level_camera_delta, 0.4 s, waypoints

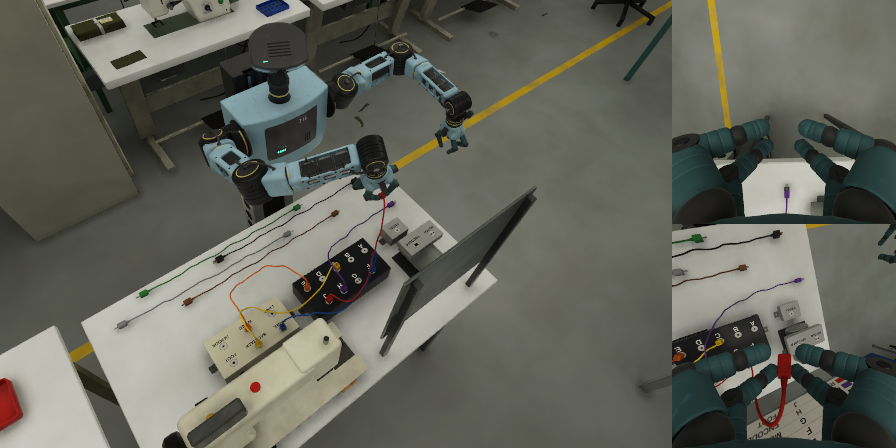R 175 925 739, 22 94 26, 89 -31 33, 20, tips 19 -19 109, 19 18 108, -19 13 129, -19 -13 129. L 490 1125 1126, 16 98 12, 58 0 -81, 24, tips 19 20 109, 19 -20 109, -19 -20 131, -19 20 131. Base. Camera 1306, 5 83 56, 100 -6 0

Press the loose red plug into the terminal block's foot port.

R473464425469478493501t500500500i500500501m500485494r500515493 L500500500500500500499i500500500m500500500r500500500 B500500500
